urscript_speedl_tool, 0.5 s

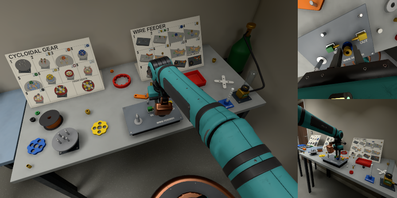R 20 650 505, 0 100 0, 99 0 13, 32. Camera 734, -5 76 64, 100 6 0

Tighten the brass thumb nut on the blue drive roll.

speedl(in_tool([0.000, 0.000, 0.000, 0.00, 0.00, 0.60]), a=5)
rq_move(255)
